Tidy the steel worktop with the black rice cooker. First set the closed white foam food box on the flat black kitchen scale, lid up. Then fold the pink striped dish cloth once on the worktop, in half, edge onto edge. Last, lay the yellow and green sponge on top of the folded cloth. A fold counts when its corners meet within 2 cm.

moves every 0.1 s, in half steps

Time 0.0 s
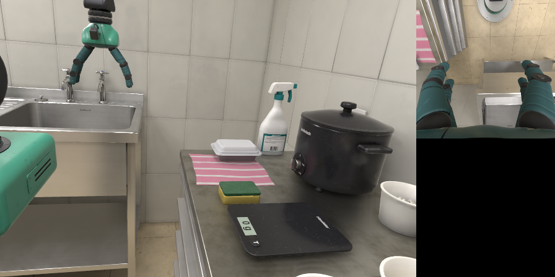C518 R427525448500600500402500482126t518426647i518574647m482574647r482426647e417424384

hold
R510502503500504500500
R523506508500510500500
R544512512502520501500
R563518517502528501500
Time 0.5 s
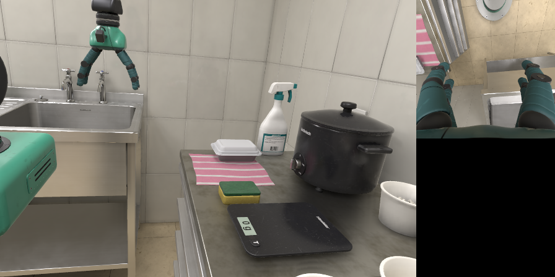C518 R433527450500600501400500492126t518426647i518574647m482574647r482426647e419425386

R577522520502534501500
R583524523502536501500
R583524523504536502500
R583524523504538502500
R583524523504538502500
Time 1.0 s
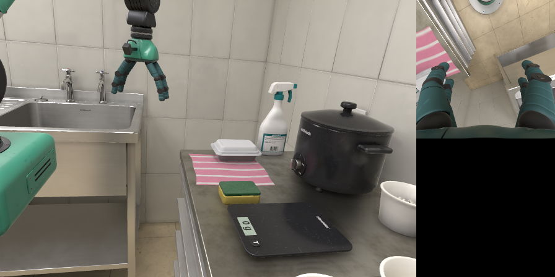C518 R455533456498600503403497525126t518426647i518574647m482574647r482426647e430431393

R583524523503538499500
R583522523503536499500
R581522522503536499500
R583524523504536500500
R583524523503538499500
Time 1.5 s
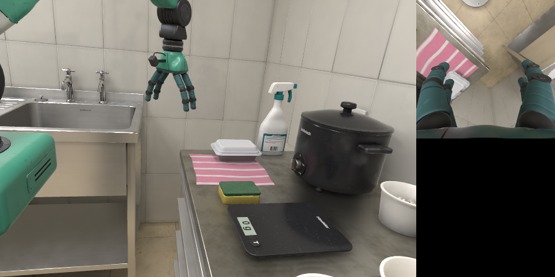C518 R476539462499600506417496555126t518426647i518574647m482574647r482426647e442440400

R581522522503538499500
R583524523504538497500
R583524523504536497500
R583524523503536499500
R582524525504536500500
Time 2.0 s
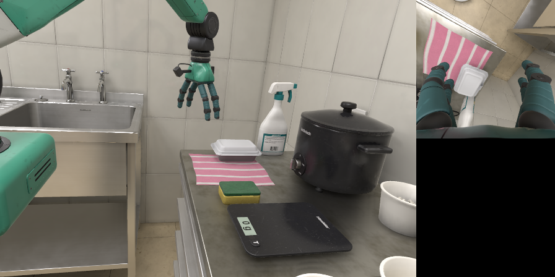C518 R498545468502600507439495579126t518426647i518574647m482574647r482426647e455452406

R581524522505536498500
R581522522504538497500
R581522522504538497500
R580524524504536497500
R578524523502534496500
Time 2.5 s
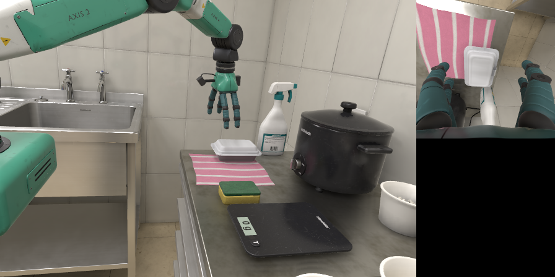C518 R518551474506599509468493595126t518426647i518574647m482574647r482426647e467470411

R565520518501530498500
R549514514501522498500
R528506510503512499500
hold
R502500501
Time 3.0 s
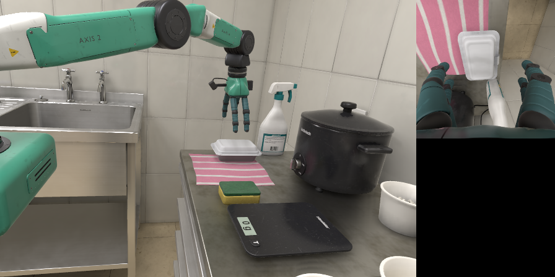C518 R527553477507599509482492598126t518426647i518574647m482574647r482426647e473487414

hold
hold
R503510499
R505524498
R509546496
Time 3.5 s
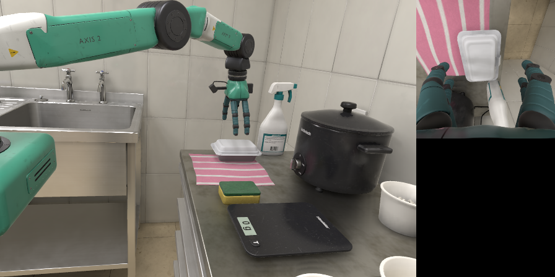C518 R528557477508599509481492598126t518426647i518574647m482574647r482426647e473488414

R514566496
R514572494498500499500
R512568495
R508558497
R504550497
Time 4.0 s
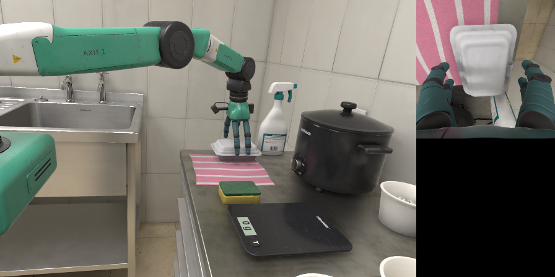C518 R531574475508599508481493598126t518426647i518574647m482574647r482426647e476498415

R501544498
R500536500
R499526502
hold
hold
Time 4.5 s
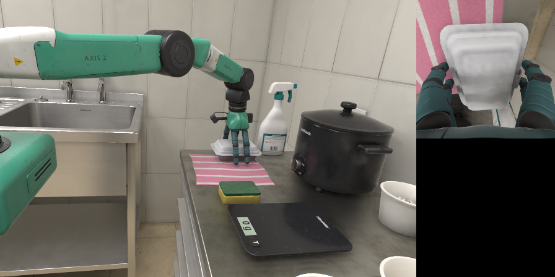C518 R531580475508599508481493598126t518426647i518574647m482574647r482426647e476502415

Rt500501500i500499500m500499500r500501500
Rt500505500i500495500m500495500r500505500
hold
Rt500504500i500496500m500496500r500504500
Rt500503500i500496500m500496500r500504500
Rt500503500i500496500m500496500r500504500
Rt500503500i500496500m500496500r500504500
Rt500503500i500496500m500496500r500504500
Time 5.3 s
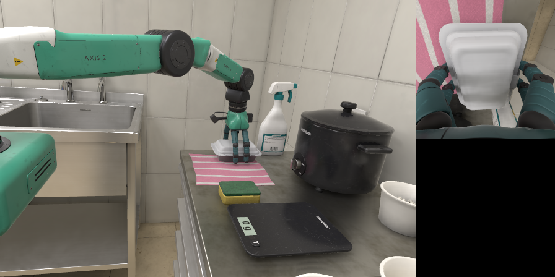C518 R531580475508599508481493598112t518435647i518563647m482564647r482436647e476502415

Rt500503500i500496500m500496500r500504500
Rt500503500i500496500m500500499r500499500
Rt500503500i500500499m500502500
Rt500501501i500497501m500495501r500505501
Rt500505501i500490501m500487502r500512501
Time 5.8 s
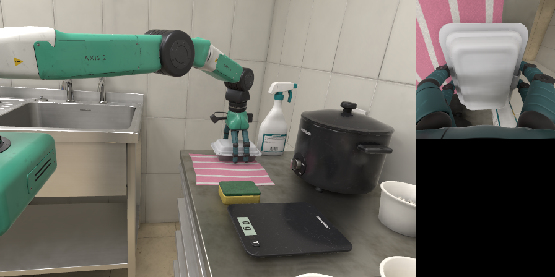C518 R531580475508599508481493598107t518437647i518561647m482562647r482438647e476502415

Rt500509501i500484502m500483502r500516501
Rt500509501i500486502m500486502r500514502
Rm500486502
Rm500485502
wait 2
R500484500
R501464498
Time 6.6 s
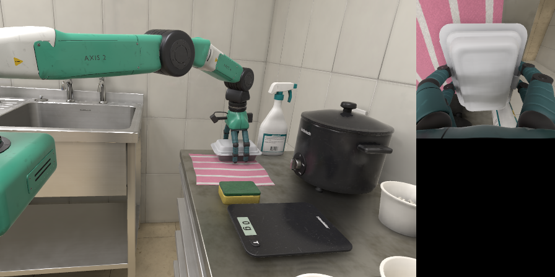C518 R531579475508599508481493598103t518439647i518559647m482561647r482440647e476501415

R503436486
R507424470
R512432443498500504500
R517454416495500504500
R523474401494500506500
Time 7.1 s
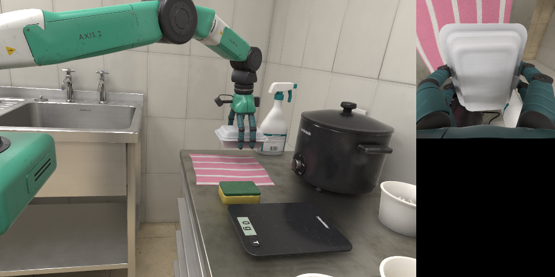C518 R533564465507600507481494598103t518439647i518559647m482561647r482440647e477482408

R523486397494500506500
R521494396493500505500
R522496394493500505500
R523496397
R524496395495502504500
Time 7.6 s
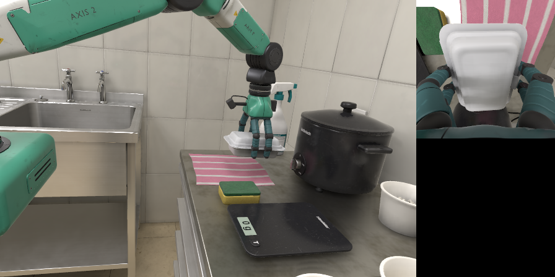C518 R539562437502600503482497598103t518439647i518559647m482561647r482440647e481469395

R522496394
R521498396496500503500
R523500397496500503500
R523502397
R523502397
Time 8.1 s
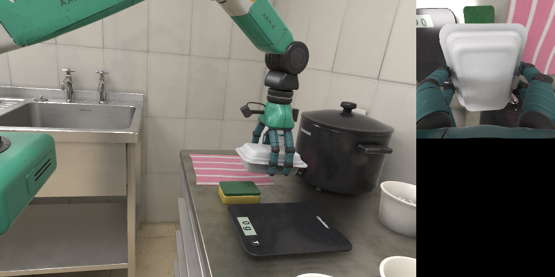C518 R545561410500600501482499598103t518439647i518559647m482561647r482440647e486462380

R520502393
R521502396
R522504398
R521512405498502499500
R517518416
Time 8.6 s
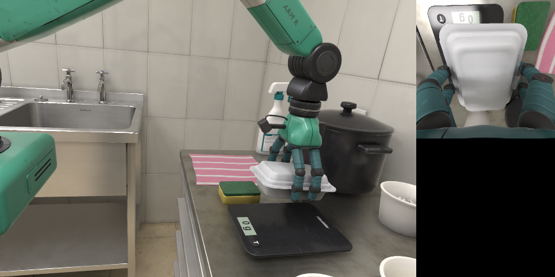C518 R550562386500600501482499598103t518439647i518559647m482561647r482440647e489459366

R510528447
R505532478
R500522496
R500508500
hold
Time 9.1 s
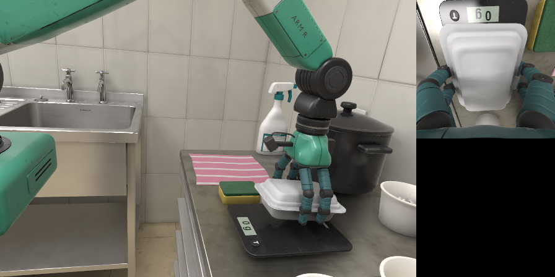C518 R551568376500600500483500599103t518439647i518559647m482561647r482440647e492461362

hold
hold
hold
R500514500
R500530500
R500540500
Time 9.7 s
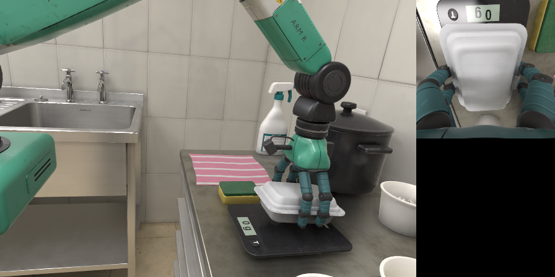C518 R551571376500600500483500599103t518439647i518559647m482561647r482440647e493463362

R500536500t500506501i500491501m500489501r500509501
R500520500t500502501i500497501m500496501r500503501
R500508500t500499500i500501500m500501500r500499500
Rt500497500i500503500m500503500r500497500
R500502500t500496500i500504500m500505500r500495500
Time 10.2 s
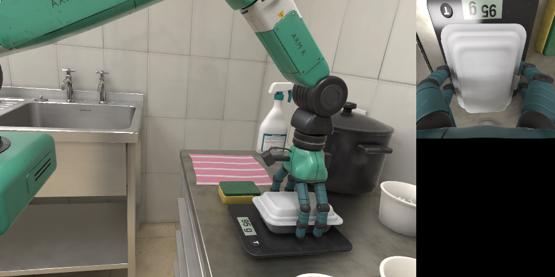C518 R551576376500600500483500599108t518437647i518561647m482564646r482438647e494465363

Rt500490500i500513500m500512500r500487500
Rm500509500r500489500
Rt500494499i500507499
hold
Rt500499500
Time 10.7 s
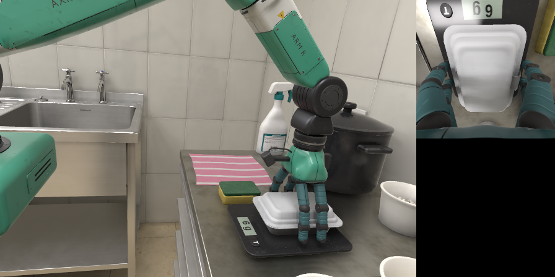C518 R551576376500600500483500599126t518427647i518574647m482574646r482426647e494466363

hold
hold
hold
R500480500
R500458500
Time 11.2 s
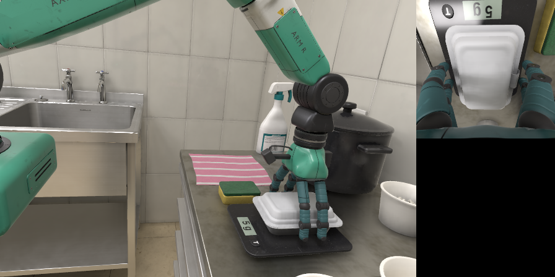C518 R552573376500600500483500599126t518426647i518574647m482574646r482426647e494465363

R497428505500498500500
R489414517499496502500t500506500i500494500m500494500r500506500
R473426547501490503500t500512500i500488500m500487500r500512500
R458454575500484504500t500511500i500488500m500488500
R449484593500478504500t500509500i500489500m500489500r500509499
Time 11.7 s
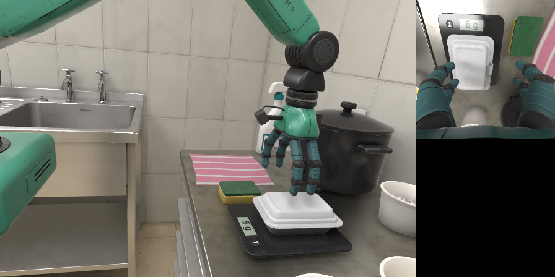C518 R545557387499600500475500597107t518438647i518561647m482561647r482438647e486455366

R445500600498476504500t500506500i500489500m500489500r500510500
R442508601498476504500t500505500i500489500m500488500r500511500
R445508600498478504500t500505500i500489500m500489500r500511500
R442510601499478506500t500507500i500489500m500488500r500511500
R443510599499478506500t500508500i500489500m500488500r500511500
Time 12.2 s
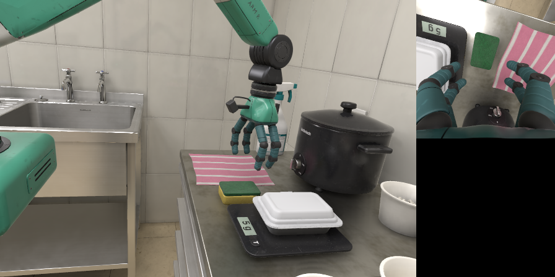C518 R530559413495600497455500589080t518448647i518544647m482544647r482454647e479455381

R443510599500476504500t500508500i500488500m500488500r500511500
R444508602498476504500t500509500i500488500m500488500r500511500
R444508602498478504500t500509500i500488500m500488500r500512500
R444510602498478504500t500509500i500488500m500488500r500512500
R445510600498476504500t500511500i500488500m500489500r500513500
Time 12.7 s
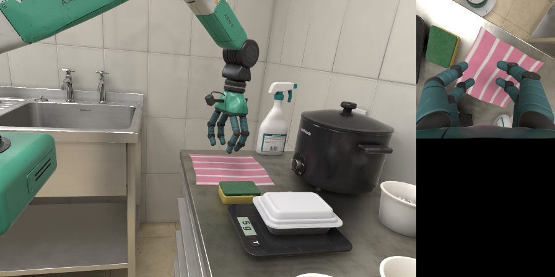C518 R516561440493600494437500578048t518462647i518526647m482526647r482471647e473460397

R443510599498476504500t500512500i500494500m500494500r500506500
R445508600498478504500t500513500i500495500m500496500r500506500
R445508600498478504500t500503499i500497499m500497499r500503499
R445508595498478504500t500504499i500492498m500492498r500510498
R450508587499480502500t500505500i500499500m500499500r500502500
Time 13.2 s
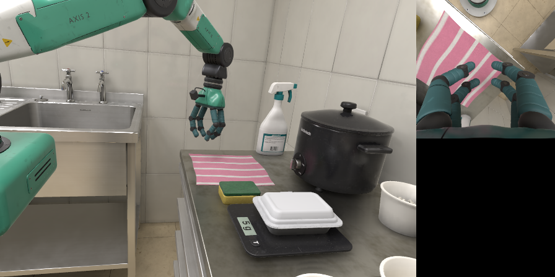C518 R501563465492599490423500564026t518475646i518517646m482517646r482482646e465472413

R462506568499484502500t500504499i500497499m500497499r500503499
R476506546499490502500t500507498i500493498m500494498r500507498
R488504523t500502500i500503500m500503500r500498500
Ri500505501m500505501r500496501
hold
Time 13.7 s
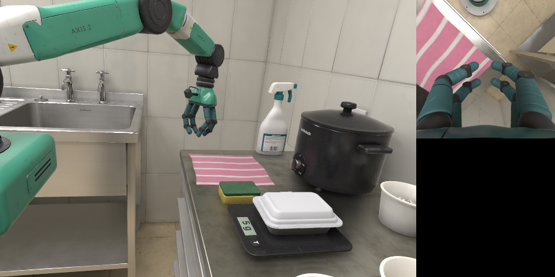C518 R497564473492599489419500559022t518480646i518519646m482519646r482482646e462480420

hold
R497514494
R490532488
R484550483
R483560482
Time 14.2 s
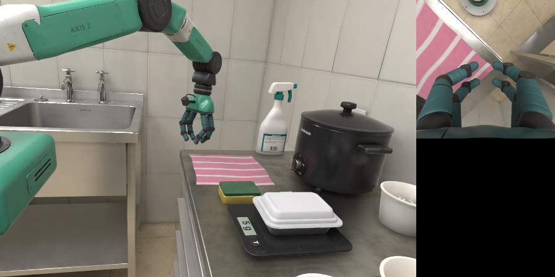C518 R494572470492599489419500559023t518480646i518520646m482520646r482480646e462479420

R485560485
R491550491
R496540495
R498532499
R500520500
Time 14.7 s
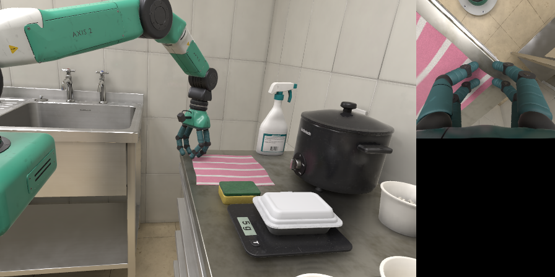C518 R493583469492599489419500559023t518480646i518520646m482519646r482481646e462483421

hold
Rm500501501
Rr500499501
Rt500502500i500498500m500498501r500501501
R503504499t500503499i500496499m500497499r500504499
R504502497t500507498i500490497m500491497r500510497
R505502496t500510496i500485495m500487495r500514495
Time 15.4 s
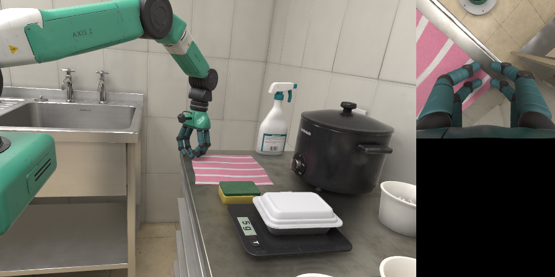C518 R493583469492599489419500559011t518486645i518513644m482513644r482487644e462483421

R505500496t500506498i500491497m500492498r500508497
R505498496t500499502i500502503m500503503r500497503
R506498497t500496502i500505503m500505503r500496503
R506500497t500501500i500498500m500498500r500503500
R506500497t500502501i500498501m500499501r500502501
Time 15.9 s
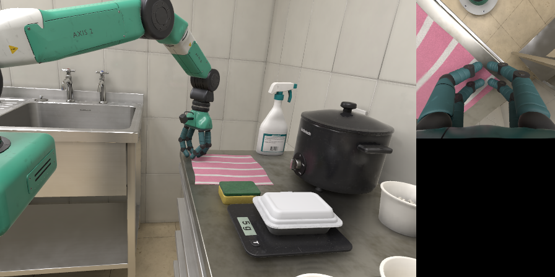C518 R494583468492599489419500559004t518488645i518509644m482510645r482491645e463483420

Ri500499502m500499502r500501502
R504500497t500502502i500499502m500499502r500501502
Rt500504501i500497501m500497501r500503501
Rt500505500i500495500m500496500r500504500
R501502498t500506500i500495500m500496500r500505500
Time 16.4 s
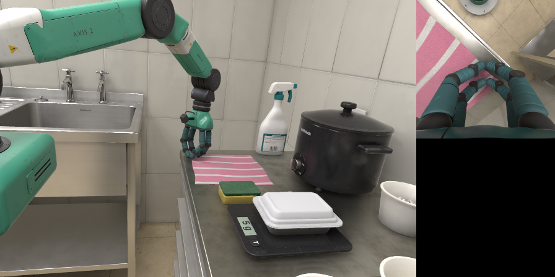C518 R495583467492599489419500559000t518493647i518507647m482507646r482495646e463483420

Rt500506499i500494499m500496500r500505500
Rt500507499i500493499m500495500r500505500
Rm500494500
Ri500493498m500493499
Rt500507497i500490496m500492497r500508497
Rt500511495i500484492m500487493r500515493
Rt500515493i500478489m500481490r500520490
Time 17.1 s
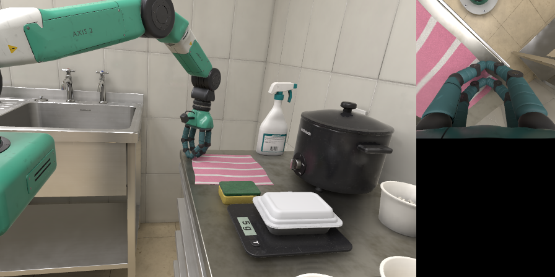C518 R495582467492599489419500559000t518496648i518506649m482506648r482496648e463482420

Rt500516492i500477488m500480490r500521489
R500504500t500518490i500473485m500476487r500525486
R500496500t500526483i500462474m500465476r500536475
R498486499t500530480i500457468m500460470r500541469
R496476503t500519487i500469479m500471481r500529480
R494474503t500497496i500495493m500496494r500503494
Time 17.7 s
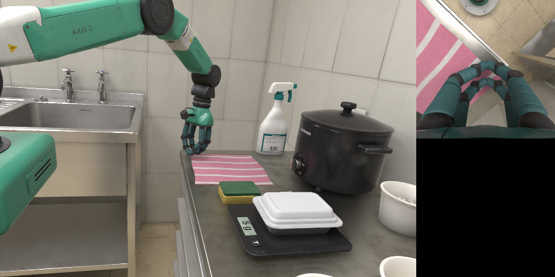C518 R495579467492599489419500559000t518496647i518506648m482506647r482496647e463481419

R494482506t500483499i500514498m500515499r500483499
R495492504t500482500i500518500m500517500r500481500
R496498503
Rm500507501
hold
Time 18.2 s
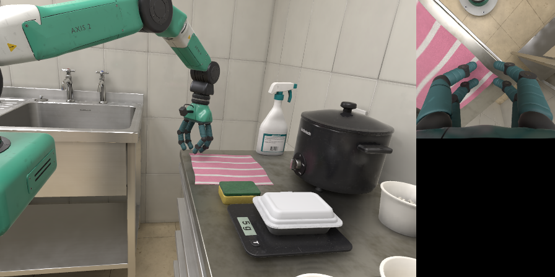C518 R494577468492599489419500559030t518477646i518523647m482522647r482477647e462480420

hold
R503512499
R503522499
R504530497
R504526497
R501516498
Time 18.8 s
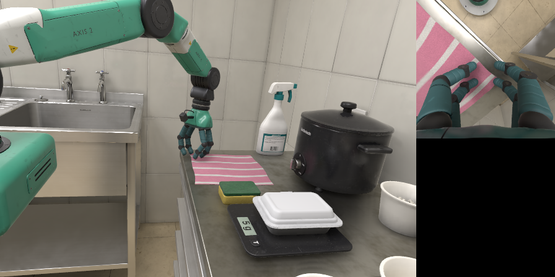C518 R495583468492599489419500559030t518477646i518523647m482523647r482477647e463483420

hold
R500504500
hold
Rt500503500i500497500m500498500r500503500
R501502498t500504499i500492498m500493498r500508498
R504502497t500511496i500482493m500483494r500517494
R505500496t500519493i500471487m500472488r500528488
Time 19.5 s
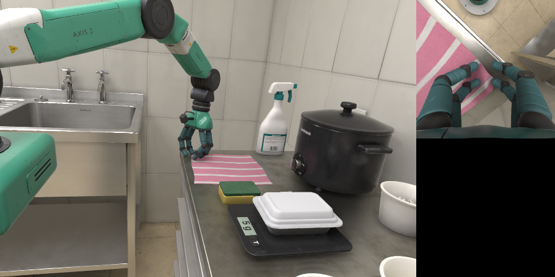C518 R495583467492599489419500559016t518482645i518514644m482515644r482485644e463483420

R506498497t500519492i500474487m500474487r500526487
R505498496t500495504i500510506m500510505r500490505
R505500496t500496503i500505505m500501502r500499502
R505500496t500506498i500492498m500488496r500512496
R505500498t500501502i500503503m500500503r500500503
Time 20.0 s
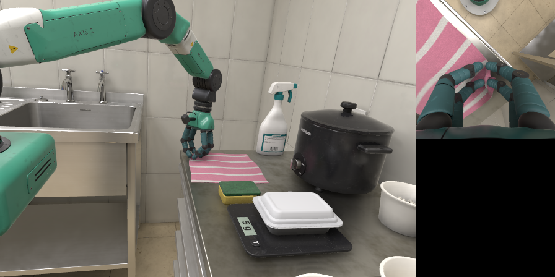C518 R496583466492599489419500559000t518490644i518505643m482508643r482492643e464483419

R505500498m500506504r500494504
R504500497t500500502i500502503m500506502r500494502
R505500496t500504501i500497501m500505501
R505500496
Rt500505500i500495500
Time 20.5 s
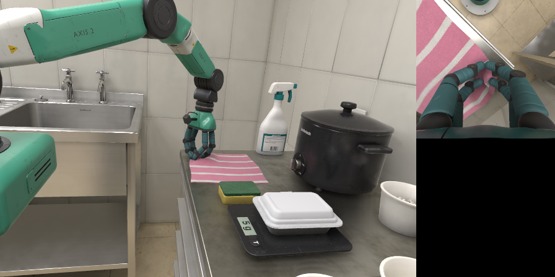C518 R498583465492599489419500559000t518492647i518507647m482514646r482486646e465483419

Rt500506500i500495500
Rt500506499i500494499
Rt500505498m500497499r500503499
Rt500516492i500477488m500480492r500520492
Rt500525484i500463475m500466481r500533481
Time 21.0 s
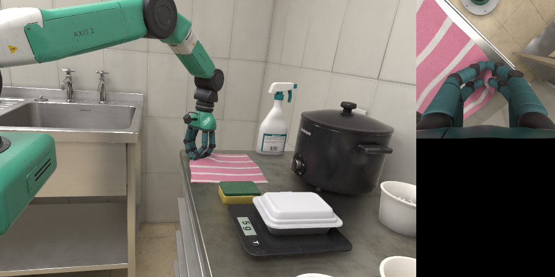C518 R498583465492599489419500559000t518495647i518506648m482508645r482492644e465483419

Rt500531479i500457466m500464476r500535476
Rm500465476
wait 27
R504488497500502500500
R508474493500504500500
R514456487500506500500
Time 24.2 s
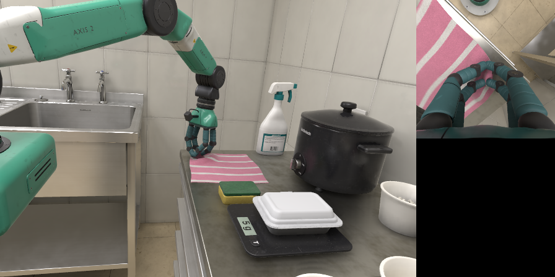C518 R499579464492599489420500560000t518496647i518505648m482507644r482492644e465481418

R521448482500510500500
R532444474500516500500
R537448468500520500500
R543456466500520500500
R543464466500520500500
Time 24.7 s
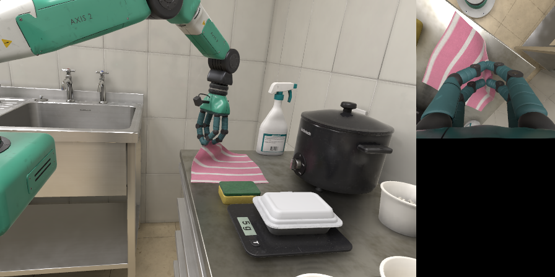C518 R507566457490599491430500571000t518496647i518505648m482507644r482492644e468473411

R535476473500518500500r500534477
R524484481500512500500
R512492490500506500500
hold
hold
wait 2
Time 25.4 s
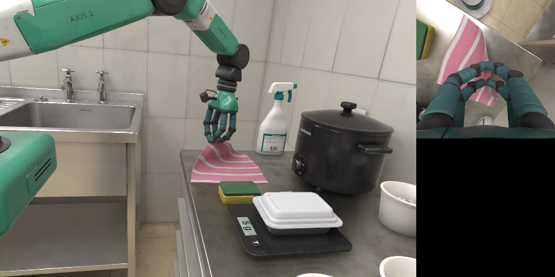C518 R512563454489599492436500577000t518496647i518505648m482507644r482492644e471471408

R500500500
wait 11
R508498493500508500500
R520494483500516500500
R532490474500524500500
R539486469500530500500
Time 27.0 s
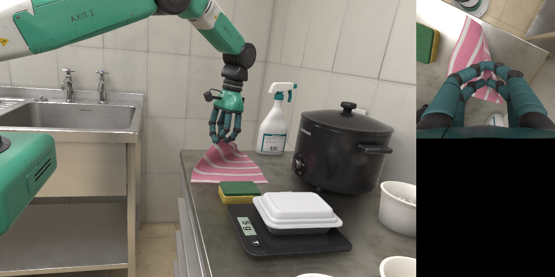C518 R516562450489599493446500584000t518496647i518505648m482507644r482492644e473471406

R542486468499534502500
R542486468499532502500
R535492473500526500500
R524492481500520500500
R512496490
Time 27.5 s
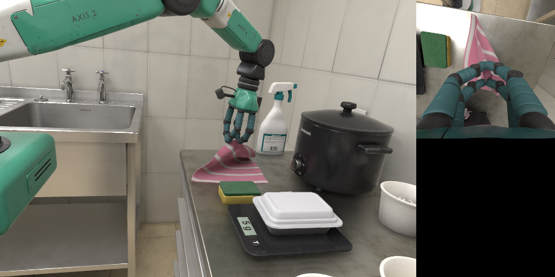C518 R525559443486599496467500595000t518496647i518505648m482507644r482493644e479472400

hold
hold
hold
hold
hold
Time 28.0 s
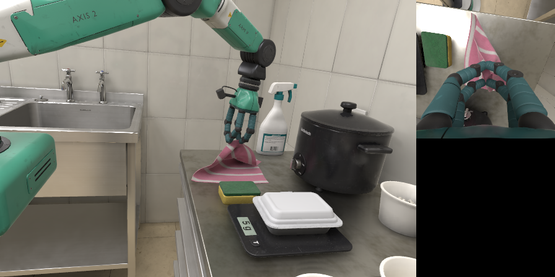C518 R525559443486599496467500595000t518496647i518505648m482507644r482493644e479472400

hold
hold
hold
R496500486500508500500
R489502469500518500500
R479502455500526500500
